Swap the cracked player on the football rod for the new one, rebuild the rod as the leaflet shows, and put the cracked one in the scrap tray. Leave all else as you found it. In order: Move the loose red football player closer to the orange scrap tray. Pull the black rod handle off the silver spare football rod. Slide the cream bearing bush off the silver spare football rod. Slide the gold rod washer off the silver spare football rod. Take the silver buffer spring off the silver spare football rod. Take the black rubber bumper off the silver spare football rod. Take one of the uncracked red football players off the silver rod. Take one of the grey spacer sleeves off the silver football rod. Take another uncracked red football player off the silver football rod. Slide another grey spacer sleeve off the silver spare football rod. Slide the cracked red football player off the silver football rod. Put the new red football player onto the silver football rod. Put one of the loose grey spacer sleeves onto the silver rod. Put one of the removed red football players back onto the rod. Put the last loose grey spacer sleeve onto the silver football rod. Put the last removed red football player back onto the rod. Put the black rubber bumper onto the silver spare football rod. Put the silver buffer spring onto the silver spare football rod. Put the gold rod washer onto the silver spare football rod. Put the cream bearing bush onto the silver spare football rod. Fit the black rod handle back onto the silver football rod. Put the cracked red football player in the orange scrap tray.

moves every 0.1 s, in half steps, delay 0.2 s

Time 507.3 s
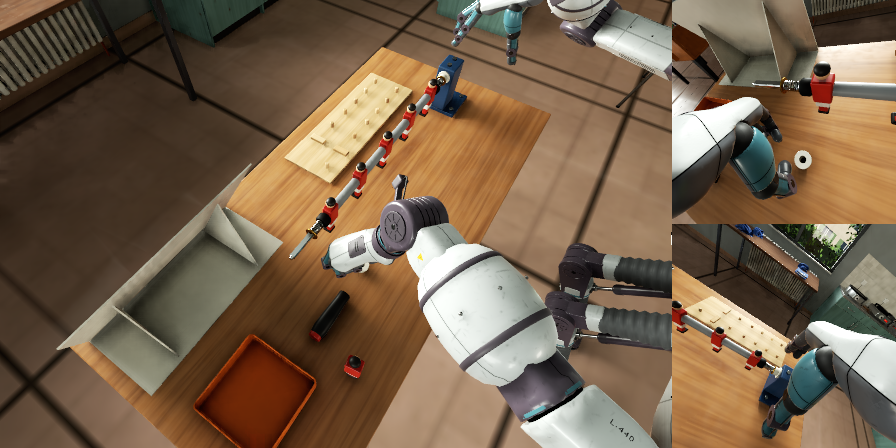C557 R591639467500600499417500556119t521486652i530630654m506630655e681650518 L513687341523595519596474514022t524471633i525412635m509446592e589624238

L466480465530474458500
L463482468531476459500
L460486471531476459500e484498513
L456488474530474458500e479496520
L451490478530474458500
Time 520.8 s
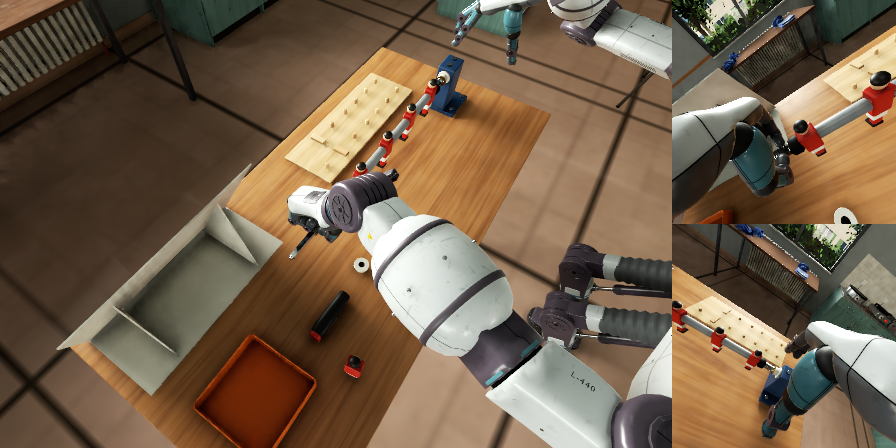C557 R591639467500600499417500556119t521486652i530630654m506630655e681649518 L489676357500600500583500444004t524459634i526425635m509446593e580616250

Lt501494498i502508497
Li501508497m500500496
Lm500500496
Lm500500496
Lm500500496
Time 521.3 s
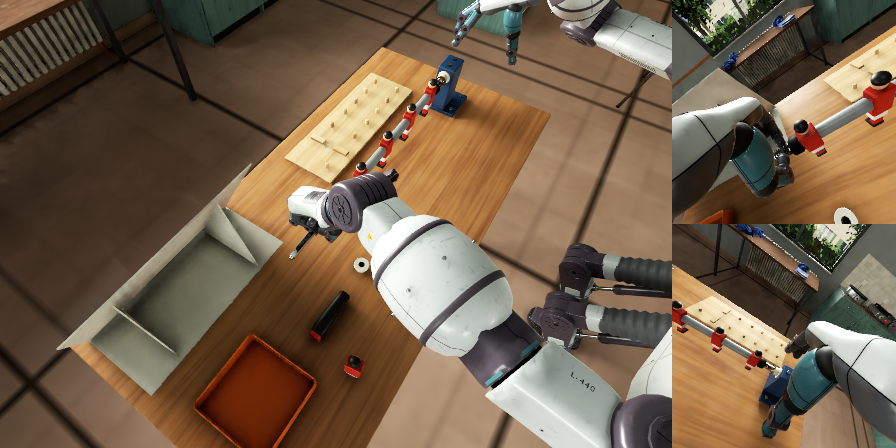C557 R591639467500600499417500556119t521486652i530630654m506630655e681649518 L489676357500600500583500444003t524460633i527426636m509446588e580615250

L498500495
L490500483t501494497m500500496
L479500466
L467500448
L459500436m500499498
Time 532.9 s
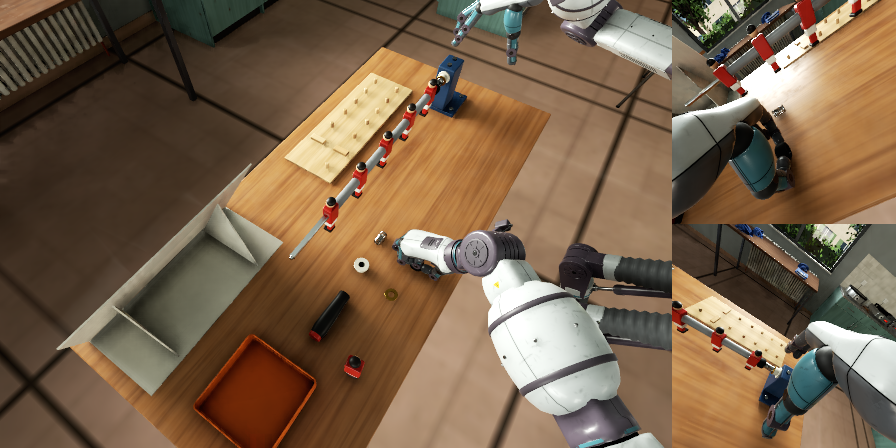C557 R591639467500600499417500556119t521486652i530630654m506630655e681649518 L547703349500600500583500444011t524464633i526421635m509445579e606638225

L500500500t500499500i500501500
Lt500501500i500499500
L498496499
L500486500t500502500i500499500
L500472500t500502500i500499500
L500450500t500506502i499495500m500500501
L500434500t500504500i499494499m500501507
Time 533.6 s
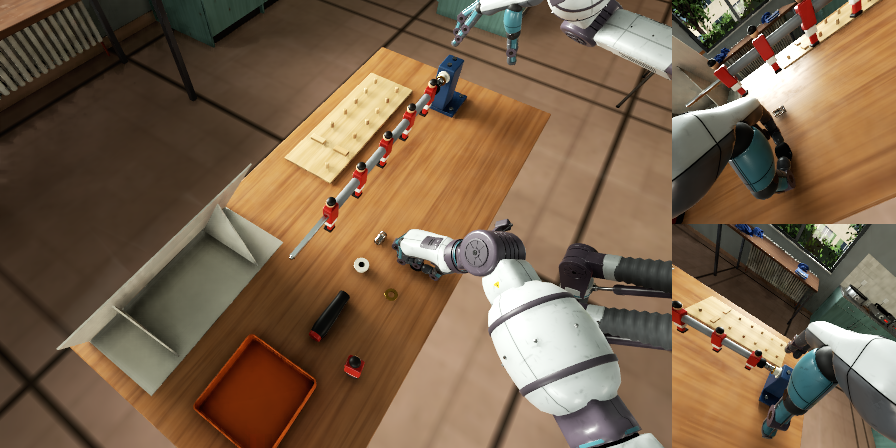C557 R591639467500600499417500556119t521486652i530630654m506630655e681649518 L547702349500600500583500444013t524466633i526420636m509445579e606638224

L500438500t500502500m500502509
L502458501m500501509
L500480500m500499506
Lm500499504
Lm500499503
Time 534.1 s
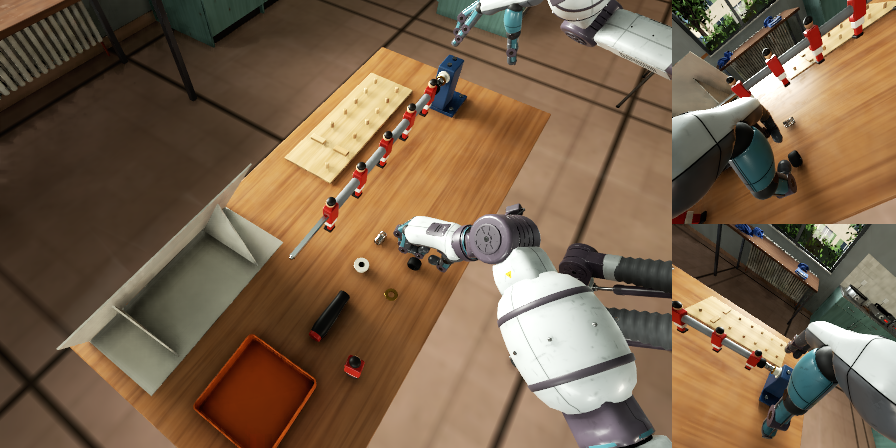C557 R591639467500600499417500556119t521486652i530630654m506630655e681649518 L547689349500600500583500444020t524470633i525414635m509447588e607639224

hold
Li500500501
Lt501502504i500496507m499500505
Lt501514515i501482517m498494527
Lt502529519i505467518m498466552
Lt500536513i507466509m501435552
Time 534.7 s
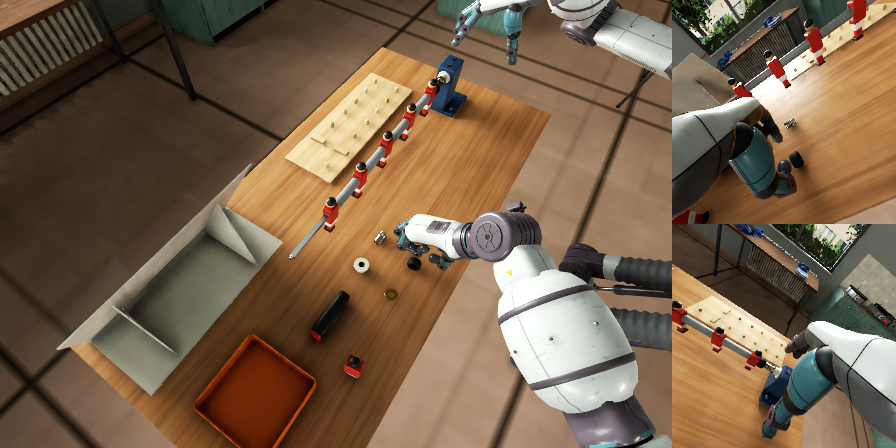C557 R591639467500600499417500556119t521486652i530630654m506630655e681649518 L547688349500600500583500444021t524471634i525412637m508446594e606638224

Lt498528503i505483502m502440530
Lt496514499i504496500m501459508
Lt497505499i502497499m501482500
Lt498502500
Lt500501500
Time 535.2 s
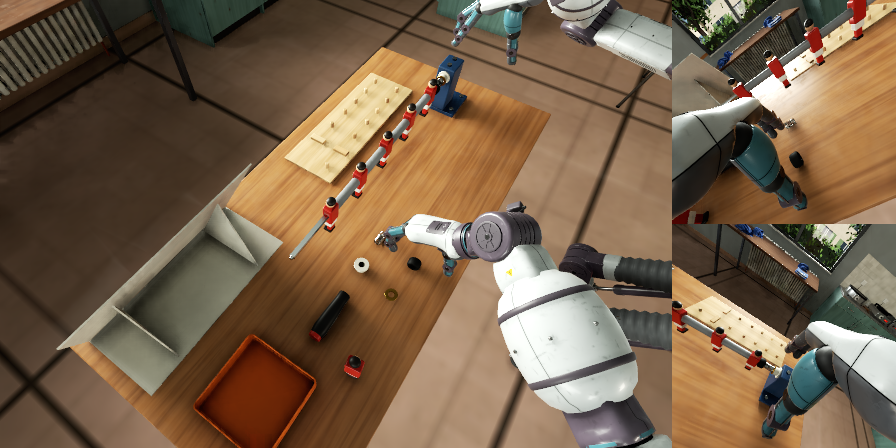C557 R591639467500600499417500556119t521486652i530630654m506630655e681649518 L547688349500600500583500444115t523512652i532374655m509378655e606638224

L500498500t500499501i501504501m500501500
L500490500t500495501i500508501m500505500
L500478500t500492501i500511501m500509500
L499464502t500491501i500511500m500510500
L497450503t500490500i500510500m500511500
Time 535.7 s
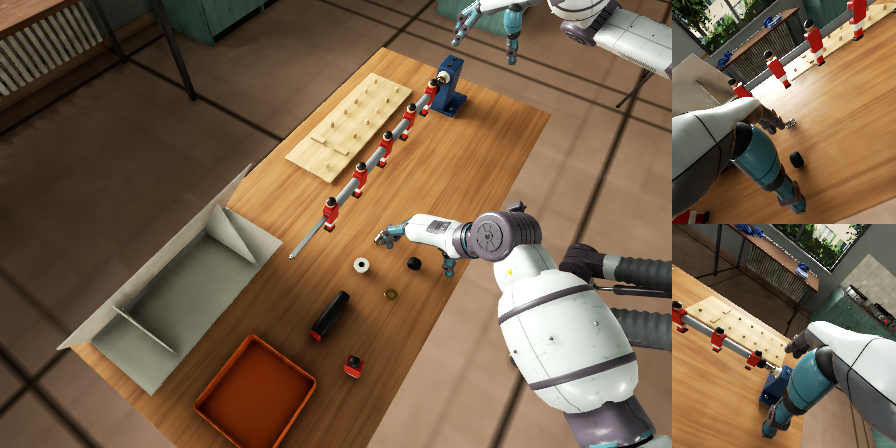C557 R591639467500600499417500556119t521486652i530630654m506630655e681649518 L547687349500600500583500444117t521511653i534376655m509372655e606638224

L490430504t500490500i500510500m500511500
L480416507t500489500i500510500m500511500
L468416511t500490500i500510500m500510500
L459424516t500489500i500510500m500510500
L444432523t500489500i500511500m500511500
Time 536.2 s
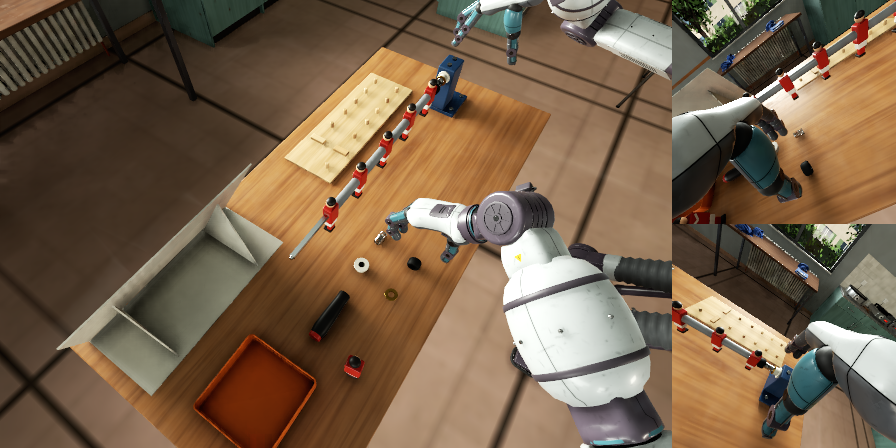C557 R591639467500600500417500556119t521486652i530630654m506630655e681649518 L544671350500600500583501444080t522494653i533395655m509392655e602634227

L431442527t500490500i500511500m500511500
L421452531t500490500i500511500m500511500
L415458531t500491500i500505500m500511500e454450544
L411464534t500490500i500505500m500505500e456456547
L411476534t500496500m500505500e457460550
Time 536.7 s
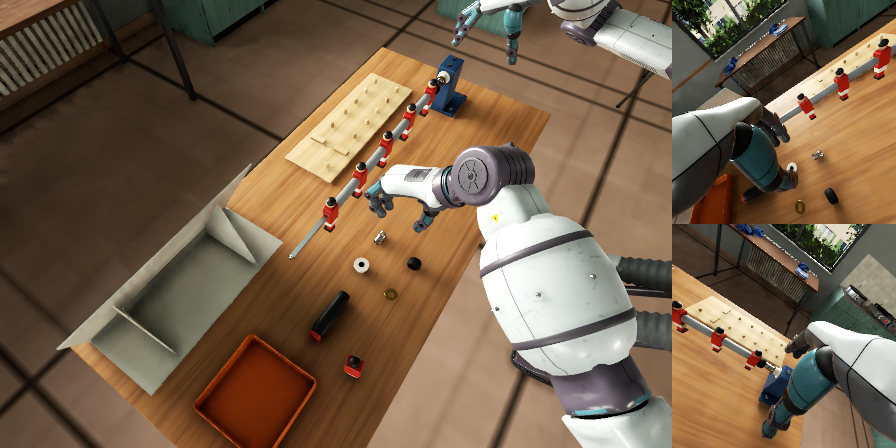C557 R591639467500600500417500556119t521486652i530630654m506630655e681649518 L528655356500600500583500444047t522478653i533412655m509409655e590620238

L411482534t500499499i500504499m500502499e459466550
L414488533t499500500i500501500m500501500
L427496527t500497500m500501500
L443502520t500496500i500501500m500502500
L460514514t500499500i501500500m500501500
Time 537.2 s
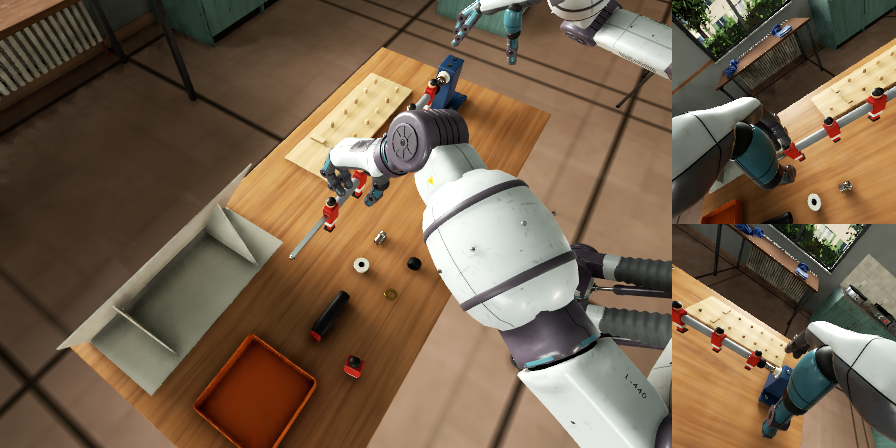C557 R591639467500600500417500556119t521486652i530630654m506630655e681649518 L507650364501600500583499444036t521472653i533416654m509415654e581612249

L473528509t500499500i500501500
L483542504i500499500
L493550502
L497556501
L500556500
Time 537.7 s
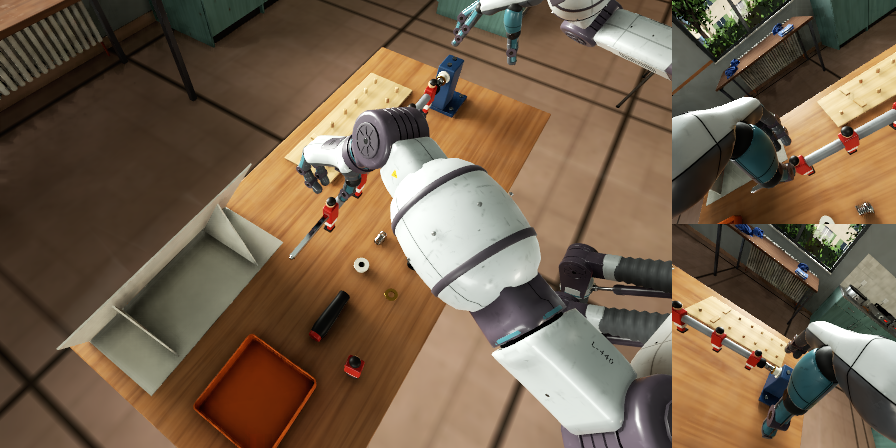C557 R591639467500600500417500556119t521486652i530630654m506630655e681649518 L497656368500600500583500444032t521469653i534416655m509416654e577610254

L500554500
L500550500
L500540500
L500526500
L500512500
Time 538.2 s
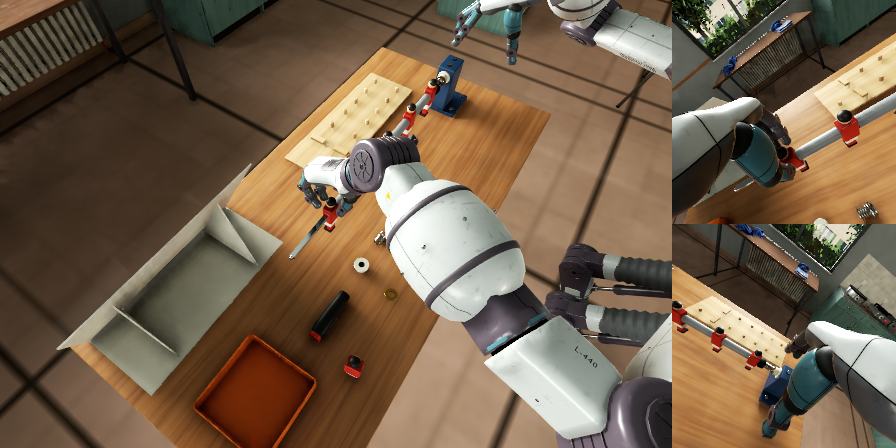C557 R591639467500600499417500556119t521486652i530630654m506630655e681649518 L497670368500600500583500444032t522469653i534416655m509416654e577613254

hold
L500500500
hold
Lt500498500i500502500m500501500
Lt500495500i500505500m500505500
hold
Lt500496500i500505500m500505500
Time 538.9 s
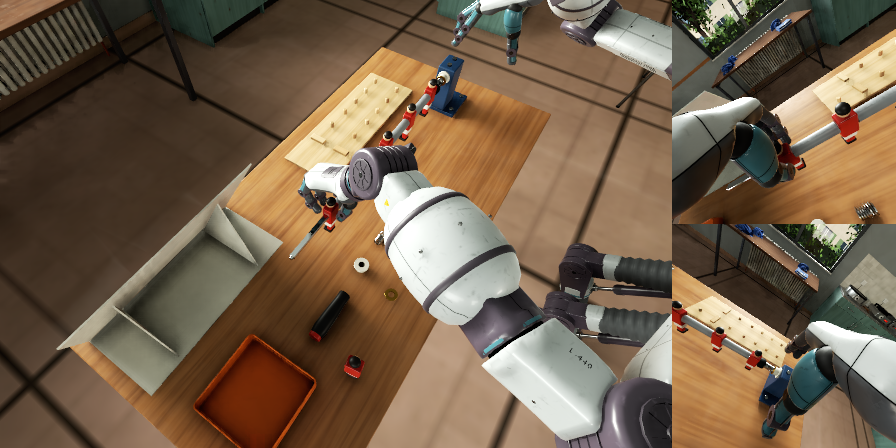C557 R591639467500600499417500556119t521486652i530630654m506630655e681649518 L497672368500600500583500444032t522468653i534416655m509416654e577614254

Lt500496500i500505500m500505500
Lt500499500i500505500m500505500
Lt500496499i500502499m500502499
Lt501487496i499505498m500505497
Lt502478493i498509496m500509495
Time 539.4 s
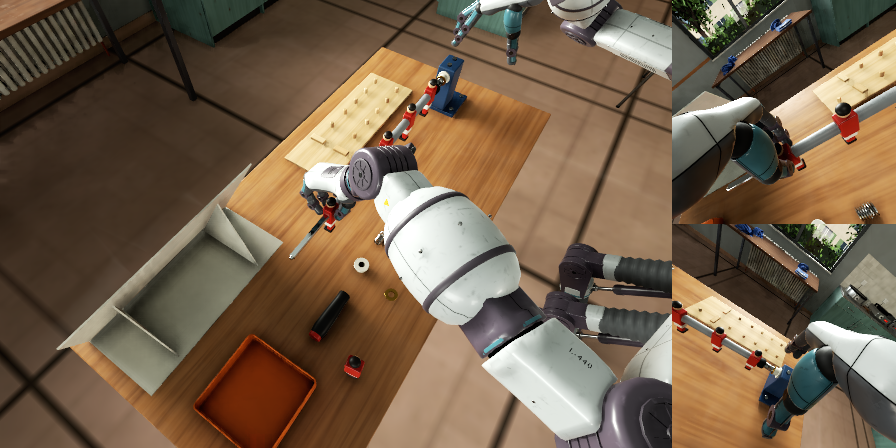C557 R591639467500600499417500556119t521486652i530630654m506630655e681649518 L497672368500600500583500444021t522464654i534423655m509423655e577614254

Lt502477493i498510497m499510496
Li498511497m499511496
hold
Li499512496
hold
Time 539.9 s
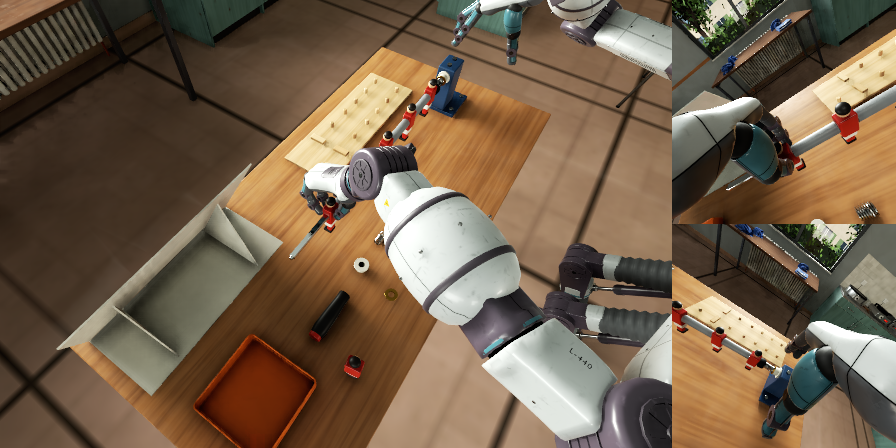C557 R591639467500600499417500556119t521486652i530630654m506630655e681649518 L497672368500600500583500444018t522461653i533423655m509423654e577614254

hold
L492500488
L481500471e507512488
L466500446e513520479
L451500423
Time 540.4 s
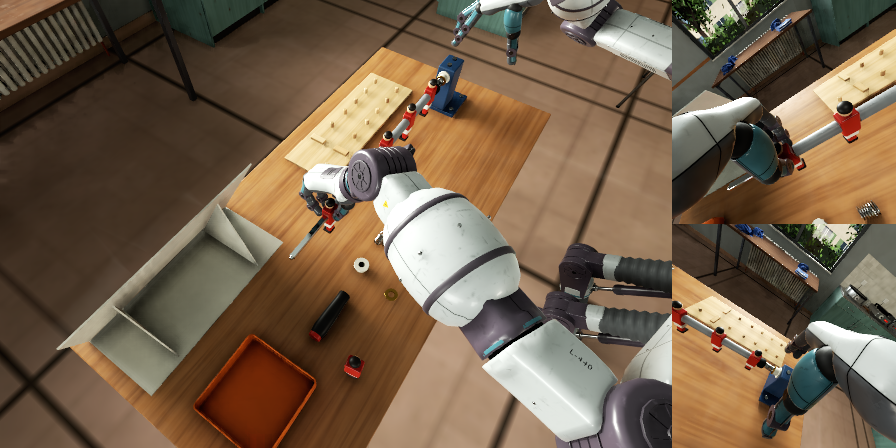C557 R591639467500600499417500556119t521486652i530630654m506630655e681649518 L496672367500600500583500444018t522462653i534423654m509423654e577614254

L440500407
L436498401
L439500405
L444500413
L449498422
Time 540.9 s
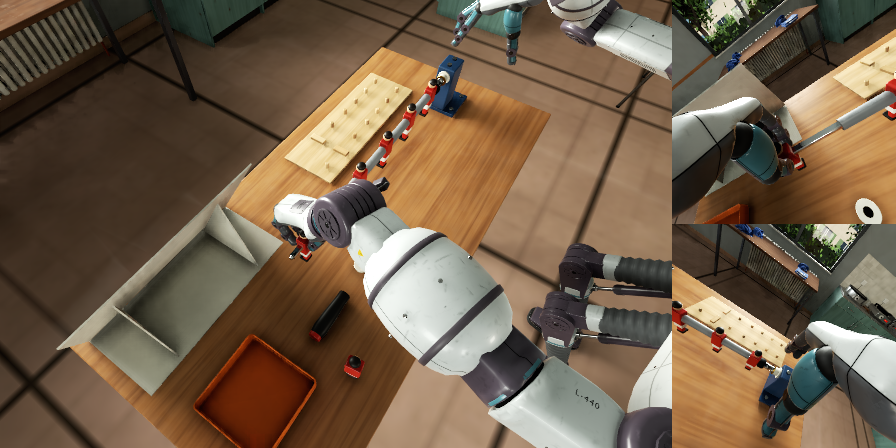C557 R591639467500600499417500556119t521486652i530630654m506630655e681649518 L482672346500600500583500444018t522461653i534423654m509423654e581618248

L452498425
L454498426
L454494426e501510496
L461488429
L472480435500500500500
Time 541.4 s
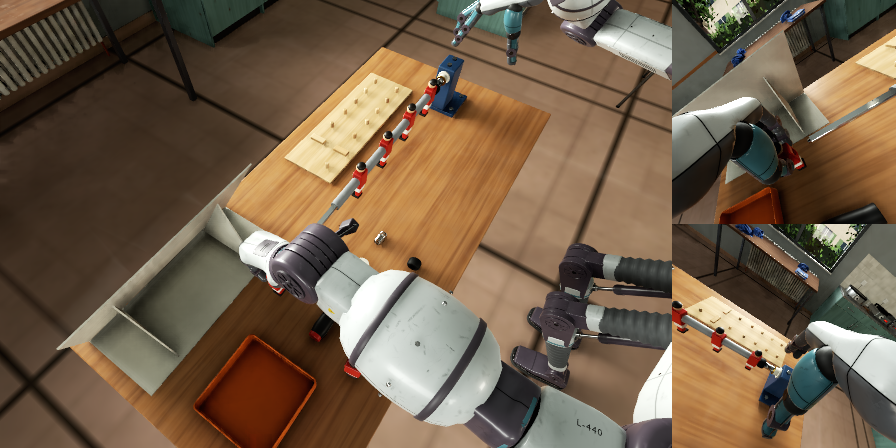C557 R591639467499600499417500556119t521486652i530630654m506630655e681649518 L469672326500600500583500444018t522461653i534423654m509423654e583619245

L495468457
L521456485
L550446520
L568440551
L574440579
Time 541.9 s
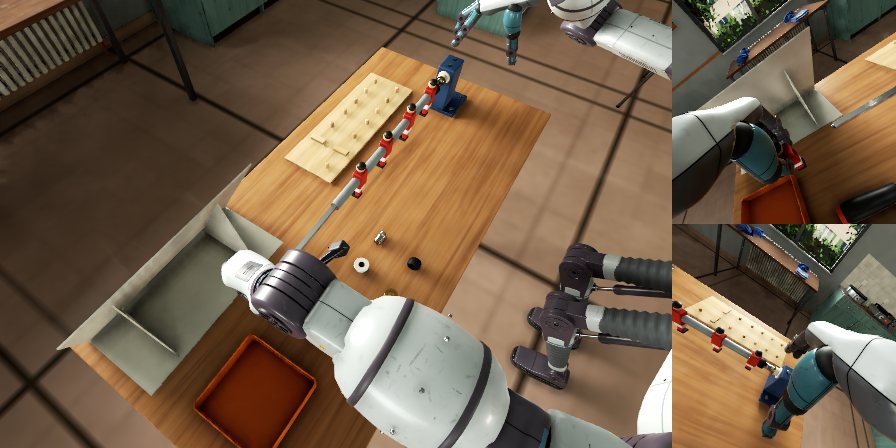C557 R591639467500600499417500556119t521486652i530630654m506630655e681649518 L467664315500600500583500444018t522461653i534423654m509423654e585620243

L566446599
L544458618
L521474631e457462554
L500488636e445458573
L486502634e444456583
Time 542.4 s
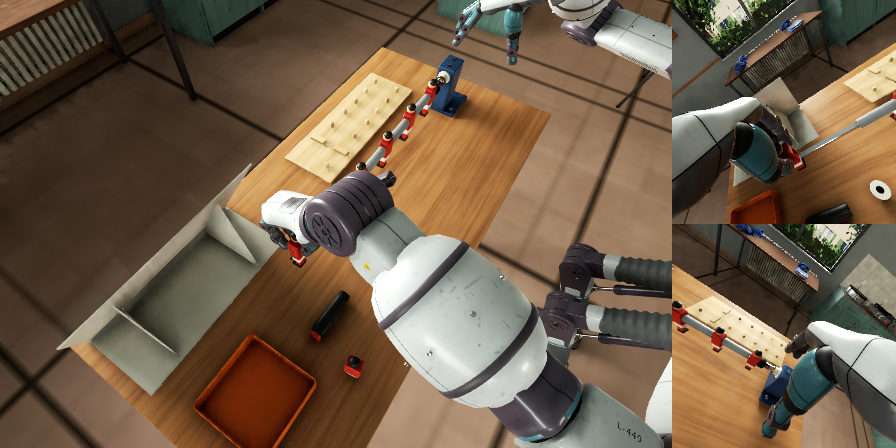C557 R591639467500600500417500556119t521486652i530630654m506630655e681649518 L483651339499600500583501444018t522461653i534423654m509423654e585617243

L473510627e446458588
L470522615e451470586
L469534600e456486579
L473548584
L479558565
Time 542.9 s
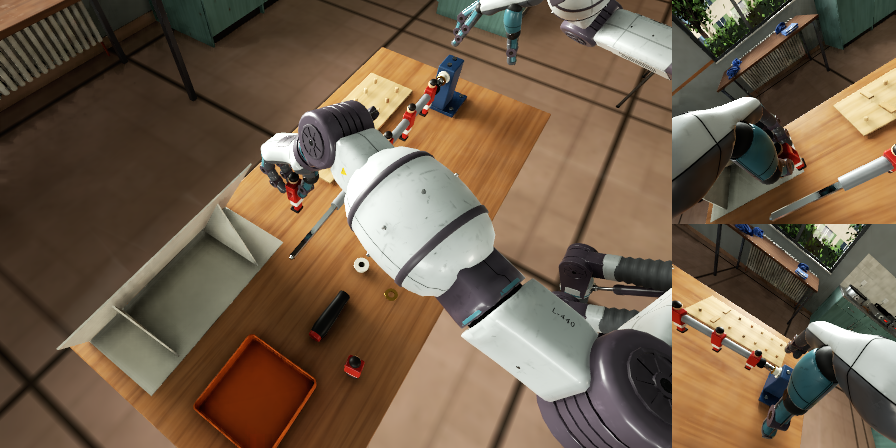C557 R591639467500600500417500556119t521486652i530630654m506630655e681649518 L478653371501600499583499444018t522461653i534423654m509423654e572606264

L484564545
L488562530
L492560520
L495556513
L497552507
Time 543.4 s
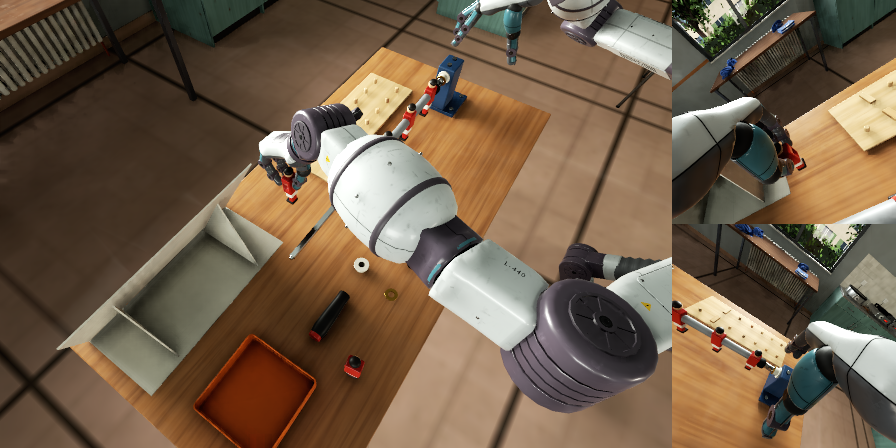C557 R591639467500600500417500556119t521486652i530630654m506630655e681649518 L474668385500600500583500444018t522461653i534423654m509423654e565607278

L499548504
L499548502
L500542500e496522500
L500532500e499516497
L501520498e498510499
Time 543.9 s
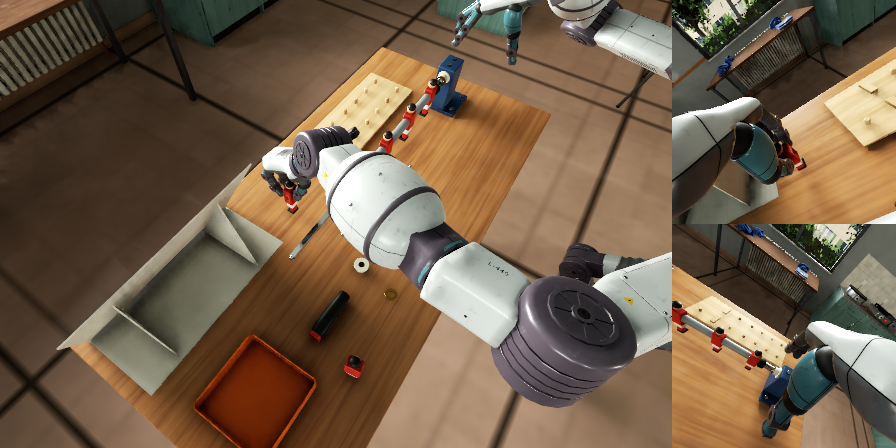C557 R591639467500600500417500556119t521486652i530630654m506630655e681649518 L473681386500600500583500444018t522461653i534423654m509423654e563610280

L500504500
hold
hold
L500502500t502484495i498508497m499509496
Lt501494499i499503499m500503499
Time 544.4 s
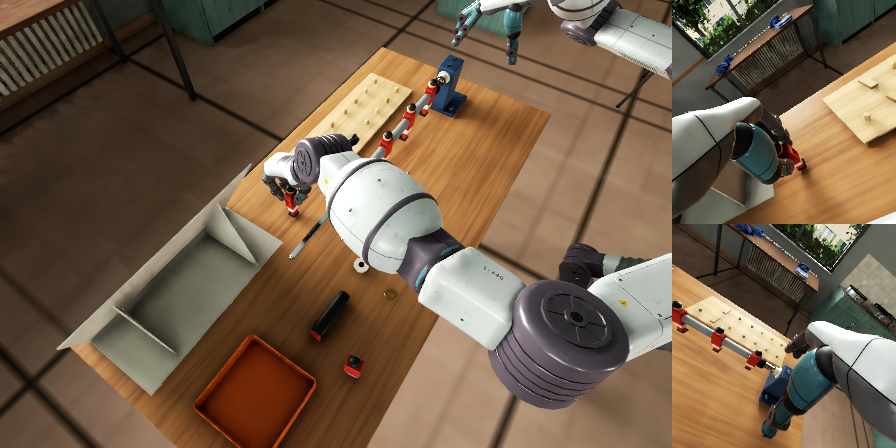C557 R591639467500600499417500556119t521486652i530630654m506630655e681649518 L473685386500600500583500444018t522461653i534423654m509423654e563613280

L500502500t500501500i501500500m500499500
L500502500i501500500
L500504500i500499500m500499500
L500502500t500500499m500499500
L500490500t500502500i500497500m500497500
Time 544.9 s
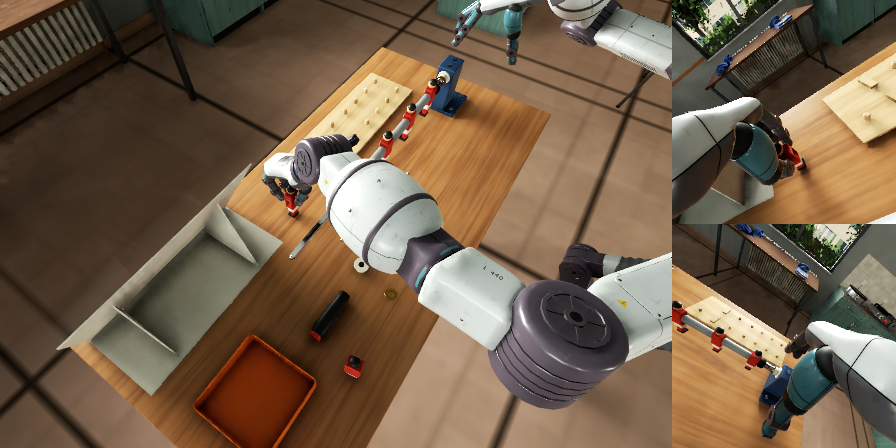C557 R591639467500600499417500556119t521486652i530630654m506630655e681649518 L473685386500600500583500444022t522464653i535422654m509421655e563613280

L500472500t500505500i500494500m500494500
L500444500i500495500m500495500
L501424498
L504416500
L513424499
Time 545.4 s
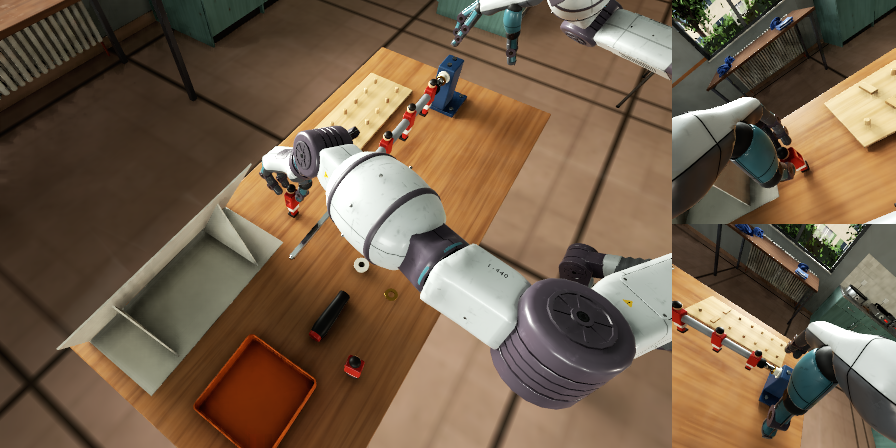C557 R591639467500600499417500556119t521486652i530630654m506630655e681649518 L473678386500600500583500444032t522468653i534416654m509415655e563611280

L532442495
L556462490e520494461
L584474484e527504444
L604482481e532506435
L606486482m500501500e533504438
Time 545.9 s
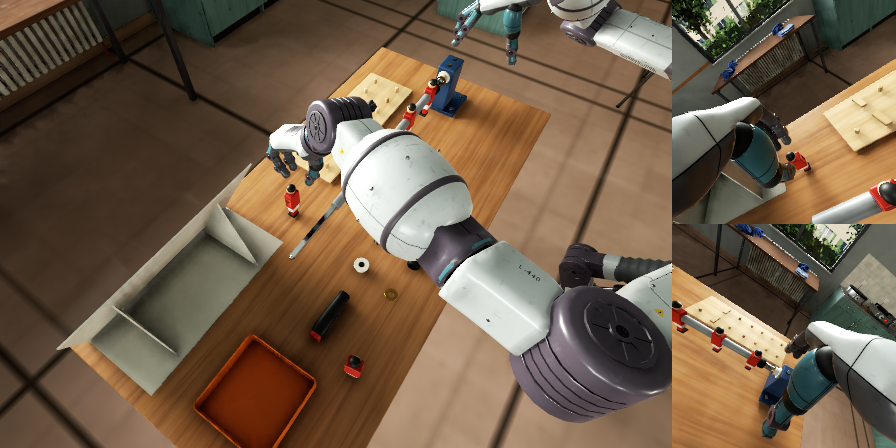C557 R591639467500600499417500556119t521486652i530630654m506630655e681649518 L482662385499600500583501444033t522469653i534415654m509415655e566605275

L593494483e525512452
L566514490e518514466
L541534495
L517550496
L505552498
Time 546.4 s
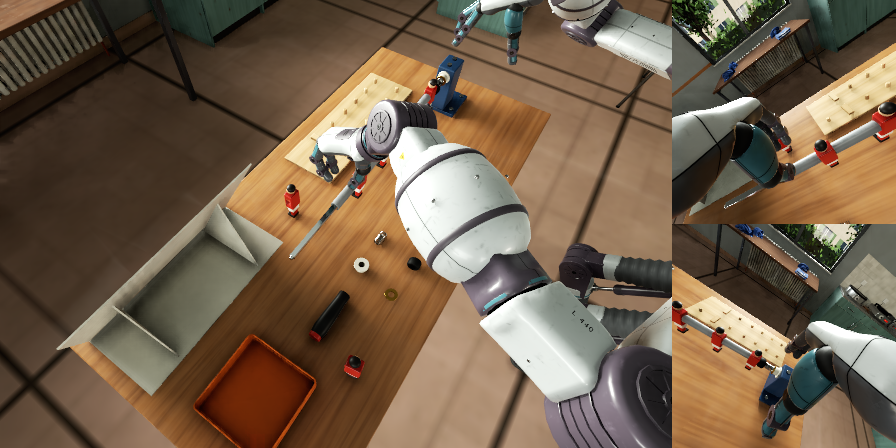C557 R591639467499600499417500556119t521486652i530630654m506630655e681649518 L504662381499600501583501444033t522469653i534415654m509416655e573608261

L500546500
L500536500
L499520502
hold
L500500500
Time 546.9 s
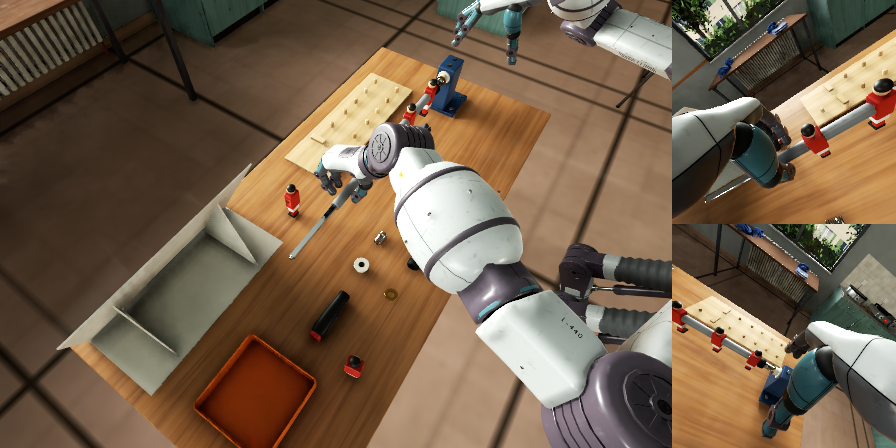C557 R591639467500600499417500556119t521486652i530630654m506630655e681649518 L505673380500600500583500444033t522469653i534415654m509416655e573611260

hold
Lt500499500i500501500m500502500
Lt500496500i499505500m500505500
Lm500505500
Lt500496500i500505500m500505500
Lt499497500i500505500m500505500
Lt499497500i500505500m500505500
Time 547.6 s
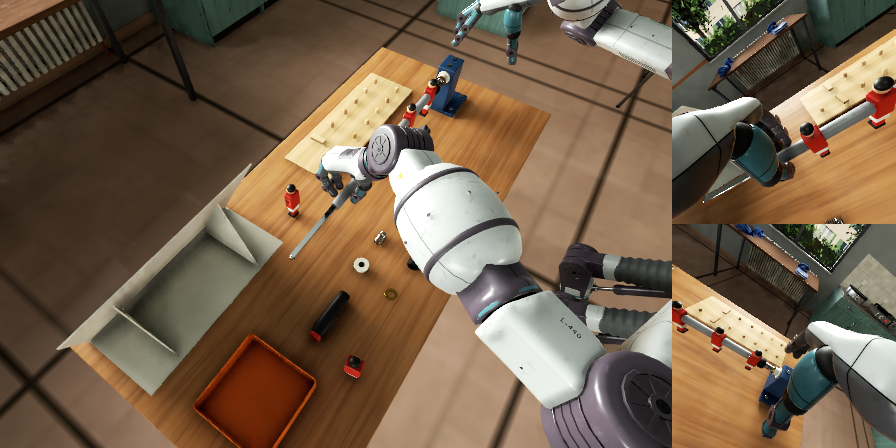C557 R591639467500600499417500556119t521486652i530630654m506630655e681649518 L505673380500600500583500444026t522466653i533419655m509420655e573611260

Lt500497500i500505500m500501499
Li500501500m500503499
Lt501489497i499505498m500507497
Lt502480494i498509497m499511496
Lt502478493i498511496m499511495
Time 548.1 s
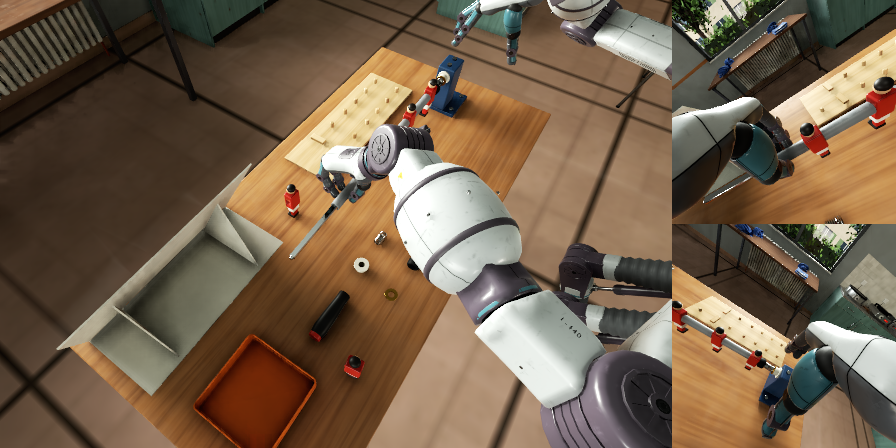C557 R591639467500600499417500556119t521486652i530630654m506630655e681649518 L505673381500600500583500444019t521463653i534424655m509424655e573611260

Lt502478493i498511496m499512495
hold
Lt502478493
hold
L501500498
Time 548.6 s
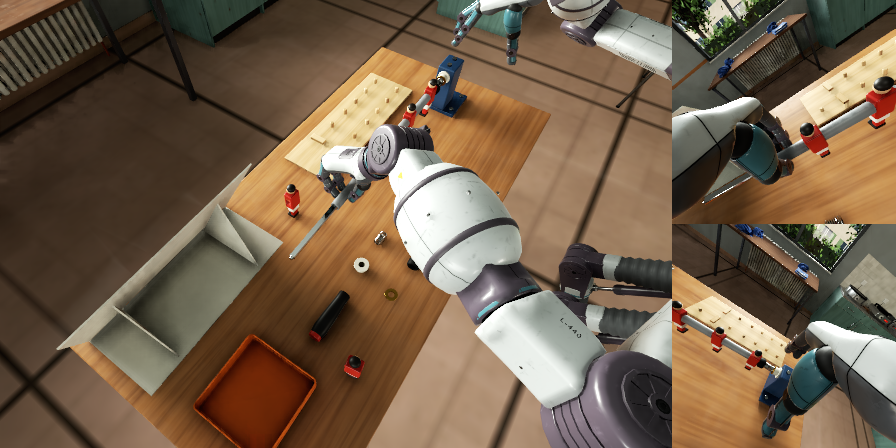C557 R591639467500600499417500556119t521486652i530630654m506630655e681649518 L505673381500600500583500444016t521462653i533425654m509425654e573611260

L493500486
L481500471
L464500443
L448500419e520524465
L437500404e524528460
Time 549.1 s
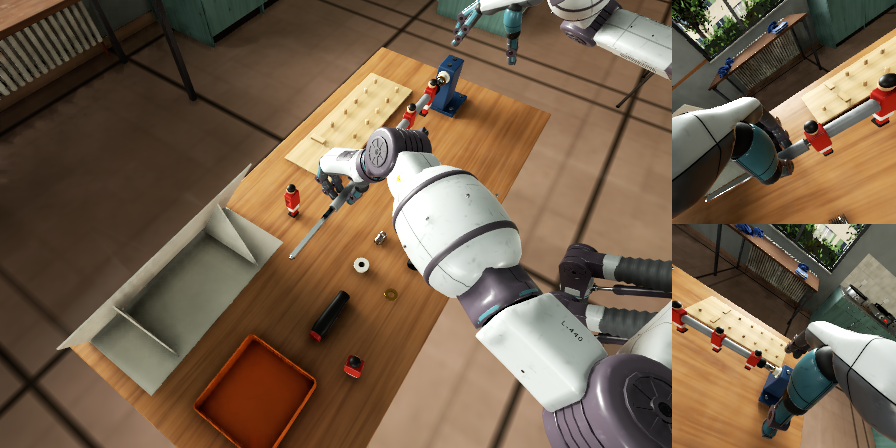C557 R591639467500600499417500556119t521486652i530630654m506630655e681649518 L504673378500600500583500444016t521462653i533426654m509426654e574611258

L432500396e526524461
L430498393e525522465
L430498393
L432498394
L435498399
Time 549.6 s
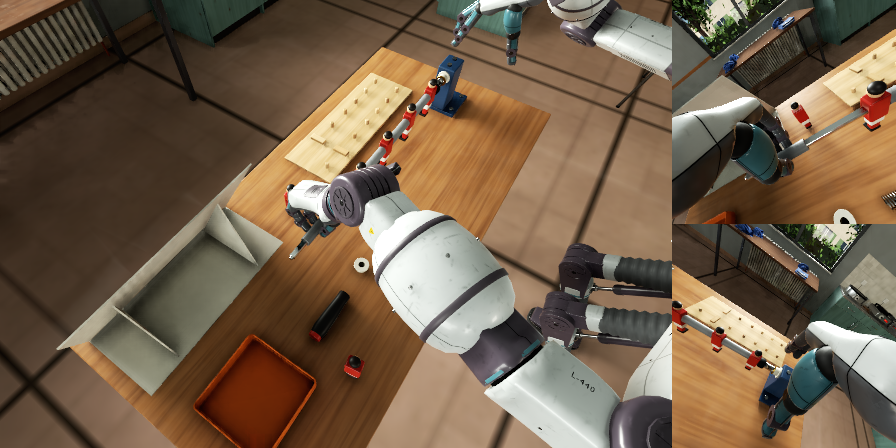C557 R591639467500600499417500556119t521486652i530630654m506630655e681649518 L488673355500600500583500444016t521462653i533426654m509426654e580617249

L440498407
L449498417
L455498429
L462498438
L485496455499500502500
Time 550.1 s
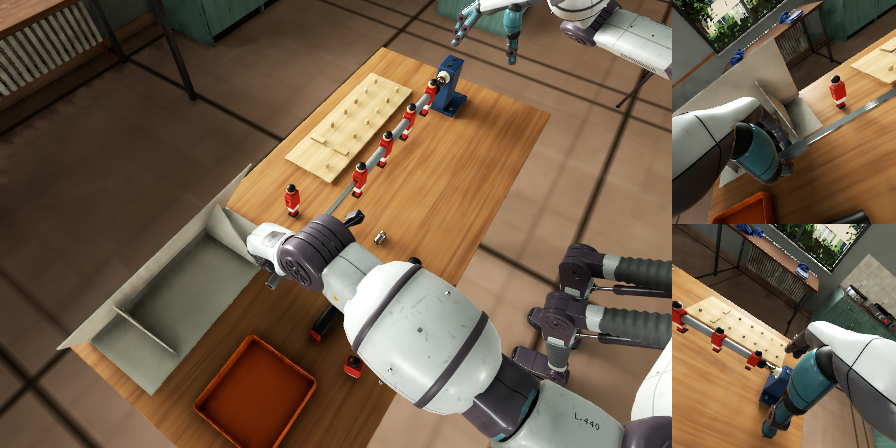C557 R591639467499600499417500556119t521486652i530630654m506630655e681649518 L472673331501600500583500444015t522462653i533425654m509426654e583619246

L513494477
L553488502
L584482520
L610478531
L625476538
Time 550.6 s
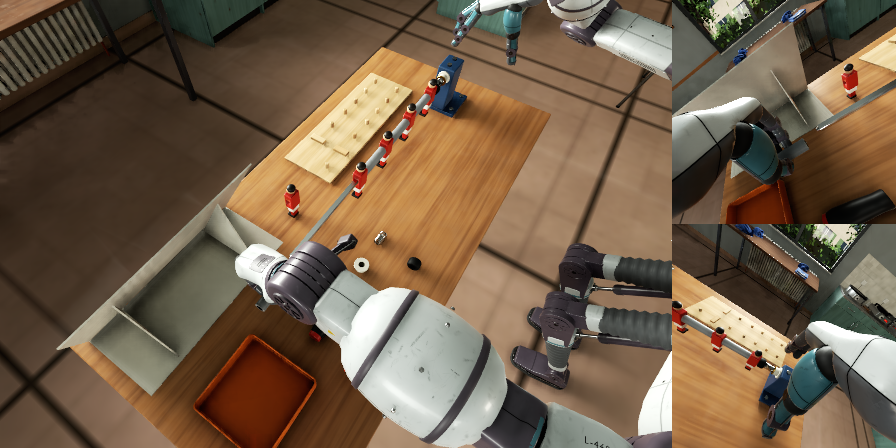C557 R591639467500600499417500556119t521486652i530630654m506630655e681649518 L472671322500600500583500444015t522462653i533425654m509426654e586621242

L631478543
L632480548t500477492i499510497m499509496
L625486558501500498500
L621492569
L611502583501502498500
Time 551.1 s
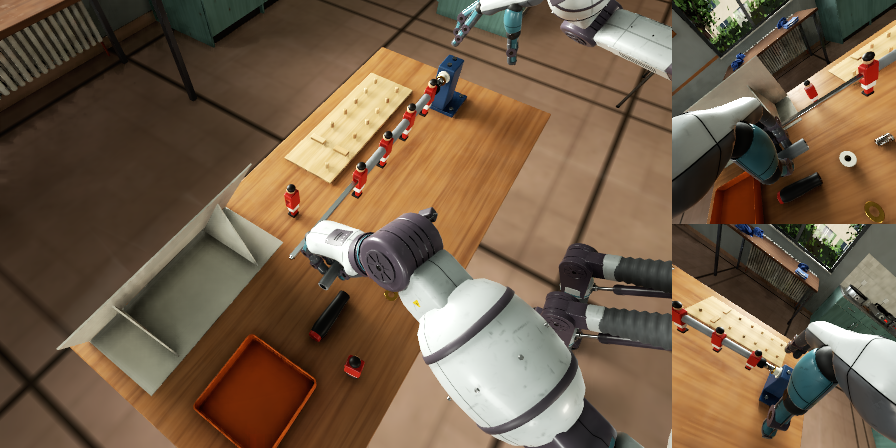C557 R591639467500600499417500556119t521486652i530630654m506630655e681649518 L502666331498600500583502444015t522462653i533425654m509426654e598630230

L602510596
L587520607501500498500
Re500502500 L573526615e445456547
L557534622
L552544630
